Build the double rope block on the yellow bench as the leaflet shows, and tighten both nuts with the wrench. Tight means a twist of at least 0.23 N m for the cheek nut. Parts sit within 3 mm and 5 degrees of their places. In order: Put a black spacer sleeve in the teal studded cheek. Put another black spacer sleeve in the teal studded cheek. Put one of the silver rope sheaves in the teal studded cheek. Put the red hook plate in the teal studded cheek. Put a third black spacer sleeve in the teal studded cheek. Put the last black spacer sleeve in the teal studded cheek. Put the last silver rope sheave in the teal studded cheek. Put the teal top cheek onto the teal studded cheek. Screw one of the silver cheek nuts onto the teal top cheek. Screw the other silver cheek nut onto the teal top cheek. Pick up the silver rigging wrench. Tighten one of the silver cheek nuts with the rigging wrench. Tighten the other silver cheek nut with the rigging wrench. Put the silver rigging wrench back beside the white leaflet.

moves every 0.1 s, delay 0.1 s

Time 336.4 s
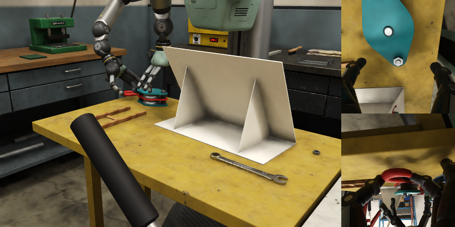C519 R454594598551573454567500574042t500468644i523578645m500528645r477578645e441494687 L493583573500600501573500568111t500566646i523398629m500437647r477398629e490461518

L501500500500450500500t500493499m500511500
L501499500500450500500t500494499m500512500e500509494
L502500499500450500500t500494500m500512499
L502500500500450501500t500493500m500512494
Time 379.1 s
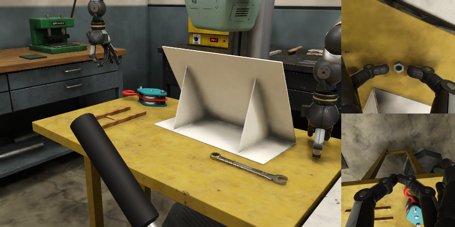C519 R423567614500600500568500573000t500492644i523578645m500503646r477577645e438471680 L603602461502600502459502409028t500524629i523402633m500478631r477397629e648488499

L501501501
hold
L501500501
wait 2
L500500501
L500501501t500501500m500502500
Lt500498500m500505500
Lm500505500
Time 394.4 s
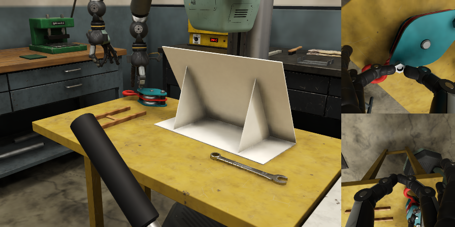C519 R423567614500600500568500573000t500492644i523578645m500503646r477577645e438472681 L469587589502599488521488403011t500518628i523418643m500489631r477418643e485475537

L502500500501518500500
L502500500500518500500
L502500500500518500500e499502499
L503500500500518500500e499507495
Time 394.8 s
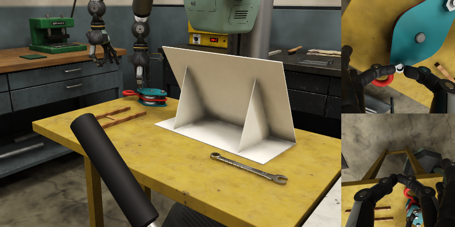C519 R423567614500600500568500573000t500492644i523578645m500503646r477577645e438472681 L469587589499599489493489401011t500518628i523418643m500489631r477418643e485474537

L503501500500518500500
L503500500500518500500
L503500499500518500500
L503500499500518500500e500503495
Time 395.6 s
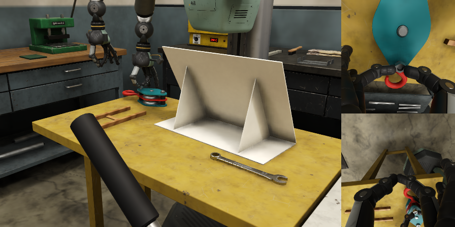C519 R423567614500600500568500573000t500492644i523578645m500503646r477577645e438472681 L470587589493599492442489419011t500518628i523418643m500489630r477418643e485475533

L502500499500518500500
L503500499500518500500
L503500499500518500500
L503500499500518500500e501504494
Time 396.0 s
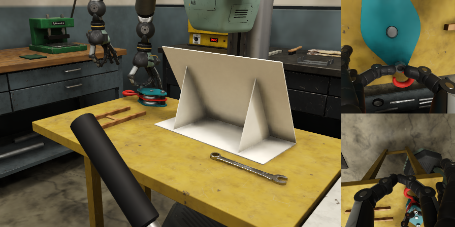C519 R423567614500600500568500573000t500492644i523578645m500503646r477577645e438472681 L470587589491599494422489438011t500518628i523418643m500489630r477418643e485477531

Re499500499 L502500499500514500500e500511492
L502500499500510500500
L502501499500505500500
hold
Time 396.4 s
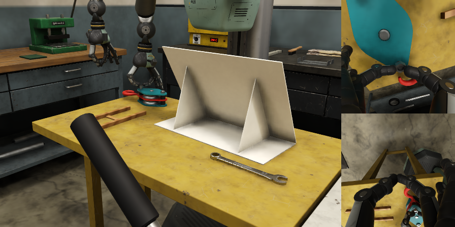C519 R423567614500600500568500573000t500492644i523578645m500503646r477577645e438471681 L470587589490599496412489455011t500519628i523418643m500490630r477418643e485478528

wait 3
L502500499t500497499m500504499
Lt500499500m500501500
Lt500501500m500499500
hold
Lt500502500m500498500
hold
L501499500t500504500m500497500
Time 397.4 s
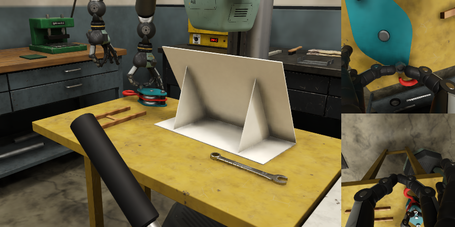C519 R423567614500600500568500573000t500492644i523578645m500503646r477577645e438472681 L471587588490599495411489455014t500520628i523418643m500488630r477418643e485478528

Lt500507500i500493496m500491500r500493496
Lt500506501i500486492m500490501r500488493
Lt500503501i500484490r500484490
Li500487491m500495501r500487491
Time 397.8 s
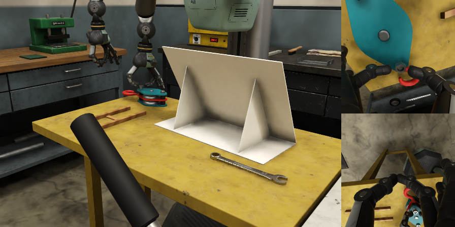C519 R423567614500600500568500573000t500492644i523578645m500503646r477577645e438472681 L470587589490599495411489455027t500525629i523409638m500480630r477410639e485478528

Lt500499500i500492494r500491493
Li500495496r500496496
Lr500496497
Li500499499
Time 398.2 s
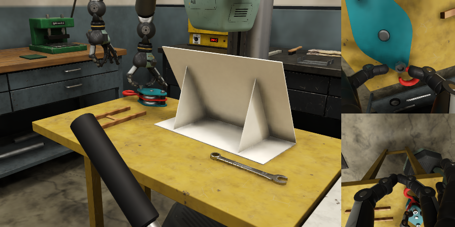C519 R423567614500600500568500573000t500492644i523578645m500503646r477577645e438472681 L470587589490599496411489455030t500525629i523399630m500477631r477400632e485478528

Li500499499
hold
hold
L502496499i500498498
L502493499501500499500
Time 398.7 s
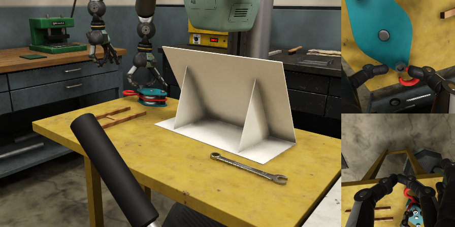C519 R423567614500600500568500573000t500492644i523578645m500503646r477577645e438472681 L470587589490599496411489455030t500525629i523399631m500477631r477397629e485478528

L501490500501500498500
L501488500501500497500
L500487500501500497500
L500488499501500497500
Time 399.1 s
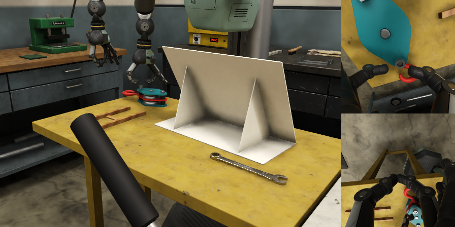C519 R423567614500600500568500573000t500492644i523578645m500503646r477577645e438472681 L471583589493600497411492455030t500525629i523399631m500477631r477397629e486476527

L500492499
L501497500
hold
hold
Rt500515492m500478487
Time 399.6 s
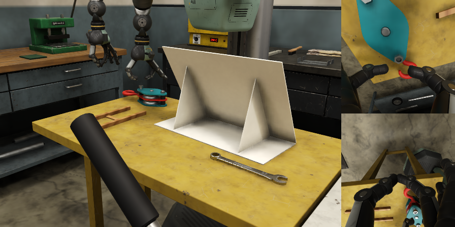C519 R423567614500600500568500573000t500492644i523578645m500503646r477577645e438472681 L470580589496600498411495455030t500525629i523399631m500477631r477397629e486474526

Rt500506499i500504498m500485493r500504498
Rt500483507i500511494m500516506r500513493
Rt500454507i500519489m500544506r500514492
Rt500444503m500561503r500514492
Rt500451498i500512492r500513491
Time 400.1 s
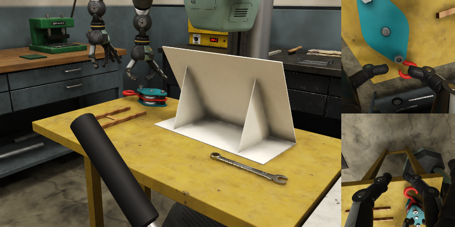C519 R423567614500600500568500573038t500470652i523591638m500526652r477589639e438472681 L470580589496600498411495455030t500525629i523399631m500477631r477397629e486474526

Rt500469494i500509493m500537493r500512491
Rt500479493
Rt500487495
L501499499i500498498m500501500
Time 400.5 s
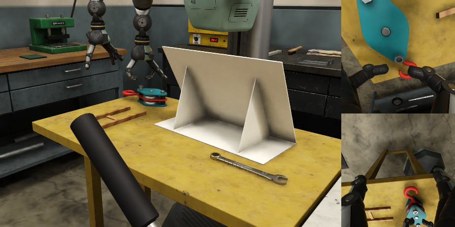C519 R423567614500600500568500573124t500430647i523601630m500572647r477602630e438472681 L470580589496600498411495455030t500525629i523399631m500477631r477397629e486474526

L499498496500499500500t500499500
Rt500498499 L496497492500498500500i500497497
Rt500500499 L493495487500497499500i500497497
L490493483501495499500
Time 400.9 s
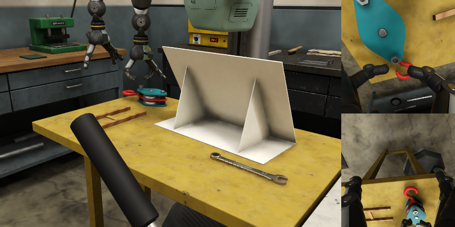C519 R423567614500600500568500573126t500424645i523602629m500574646r477602630e438472681 L469579586496600498412495453028t500524629i523400631m500478631r477397629e486474524

L487491480501494499500
L484491475501493499500
L482491469501493499500
L481492464501493499500
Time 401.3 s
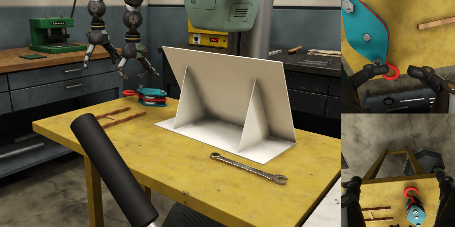C519 R423567614500600500568500573126t500425645i523602629m500574646r477602630e438472681 L462576577498600499417498445028t500524629i523400631m500478631r477397629e488472517

L481493461500494499500
Rt500503500m500498500 L482495461500495499500
R502499499500499501500t500506500m500494500 L482496461500495500500
R503499499500497501500t500509500m500491500e500495496 L482497461500496500500
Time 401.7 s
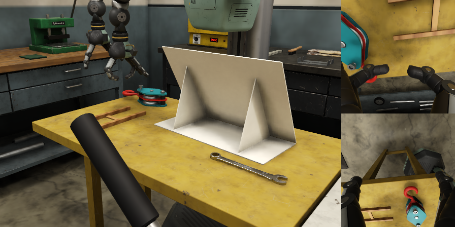C519 R423567614500600500568500573126t500426645i523602629m500573646r477602630e438472681 L453574560500600499422500438028t500524629i523400631m500478631r477397629e492470507

R504499498500494500500t500511500m500490500 L482498461500497500500e507496487
R505499496500493500500t500511500m500490500 L483498461500496501500
R506500496500491500500t500509500m500489500 L482498462500496501500
R507502497500489500500t500507500m500489500 L483500461500497500500
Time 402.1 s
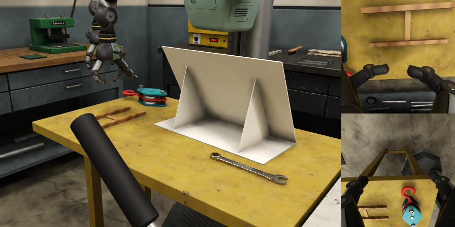C519 R425567613500600500561500579104t500438645i523602629m500560647r477602630e438469680 L444573542500600500426499433028t500524629i523400631m500478631r477397629e496469500

R508501496500487500500t500505500m500488500 L484498462500497500500
R509501495500485500500t500506500m500488500e498497493 L487499462499497500500
R510501495500485500500t500507500m500488495 L492500460499497501500
R510501495500485500500t500508500m500488490 L498500458500497501500
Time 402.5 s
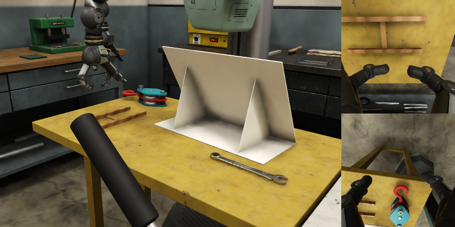C519 R427568611500600500543500590084t500444645i523602629m500546647r477602630e437469678 L437573526500600499429500430028t500524629i523400631m500478631r477397629e498470496

R511501494500485500500t500509500m500489486 L508500458500497500500
R511501494500485500500t500509497m500490488 L517501460500498500500e517497478
R512501494500485500500t500509494m500490493 L525502463500499500500
R513501493500485500500t500509491m500490497 L530502466
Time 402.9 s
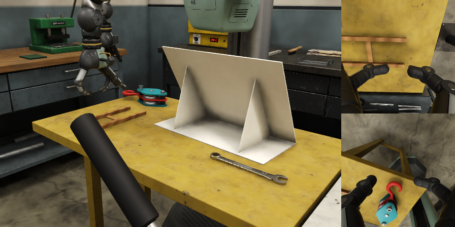C519 R431569609500600500521500598060t500454644i523602629m500531632r477602630e436469676 L441574507500600500431500427028t500524629i523400631m500478631r477397629e504469487

R513500492500485500500t500509488m500494499 L533502470501499500500
R514501492500484500500t500509488m500495499 L534502472
R516502492500484500500t500510492m500497500 L534502471500500499500
R518502491500485500500t500508496e496497486 L533502470e527497481
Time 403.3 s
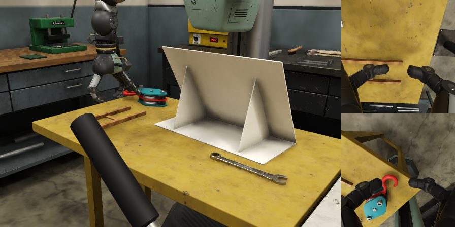C519 R437570605500600500497500600040t500466631i523602629m500524630r477602630e435469672 L455575494500600501432500427028t500524629i523400631m500478631r477397629e517468475

R518501491500485500500t500507499 L532502469
R517501491500485500500t500506500 L532502470501500499500
R518502490500485500500t500505500m500498499 L533503471
R518502491500485500500t500507499i500497503m500494497r500498501 L531502472
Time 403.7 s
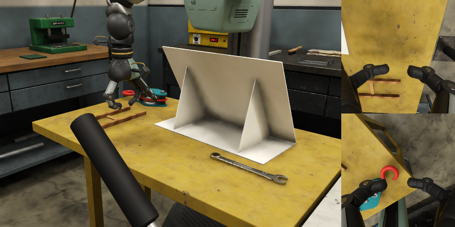C519 R444571601500600500474500597030t500474629i523602629m500522631r477602630e434468667 L469576480501600501432502427028t500524629i523400631m500478631r477397629e530468466

R519502492500485500500t500501500i500501500m500501500r500500499 L533503472500499500500e532510485
R519502492500485500500t500501500i500499500m500498500r500500499 L533504472
R519502491500485500500t500499501i500501499m500503502r500502498 L534505472
R519501490500485500500i500502498r500501500 L532503471500500499500
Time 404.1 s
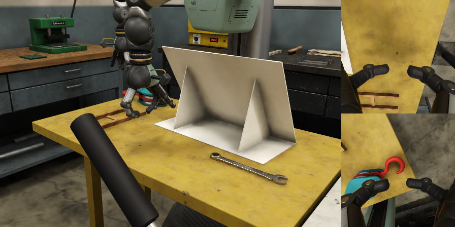C519 R452572597500600501452499588025t500477629i523600631m500520630r477601630e432468660 L483578468501600502432502426028t500524629i523400631m500478631r477397629e546471459

R518502491499485500500i500503498e498498481 L532504471e529510492
R518502492499484500500i500504497m500501500r500500501 L532503472
R519502492500484500500i500502498 L533503472501499499500
R519502492500485500500 L533502471
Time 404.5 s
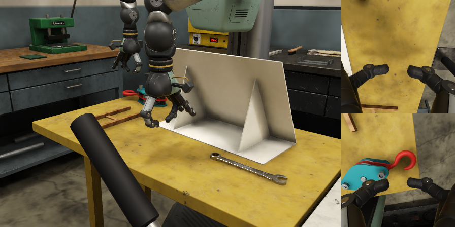C519 R460573593499600500433500574027t500477629i523603629m500522631r477602629e431467651 L497580455502600502432503426028t500524629i523400631m500478631r477397629e560474455

R518503492500485500500r500501499 L533503473
R517505493500486499500i500502498r500502498 L534503476
R514508494500488499500 L536503480500500499500
R510511496500492500500e499514487 L538503484
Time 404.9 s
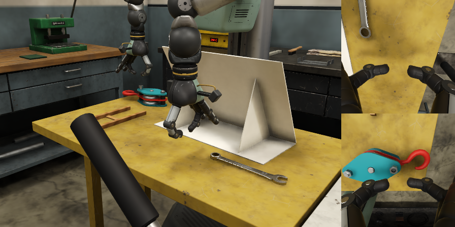C519 R468575589500600500418500557027t500477629i523601631m500522631r477601631e431469642 L512582443503600503433504426028t500524629i523400631m500478631r477397629e573476454

R505512499500496500500 L541504488
R501510502 L542504491501500499500
R500507502 L542504496
R500506501 L542505500501500499500
